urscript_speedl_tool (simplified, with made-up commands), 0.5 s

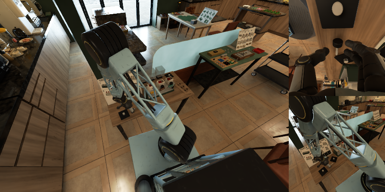R -123 868 492, 28 95 15, -41 -2 91, 46, tips 0 -36 176, 30 33 178, 0 33 178, -30 125 157. Base. Camera 938, 0 80 60, 100 0 0

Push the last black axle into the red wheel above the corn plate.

speedl(in_tool([0.005, 0.000, 0.000, 0.03, -0.08, 0.00]), a=5)
rq_move(179)
set_thumb([0.000, 0.000, 0.000])
set_index([0.000, 0.000, 0.000])
set_middle([0.000, 0.000, 0.000])
set_ring([0.000, 0.000, 0.000])
set_base([0.000, 0.000, 0.000])
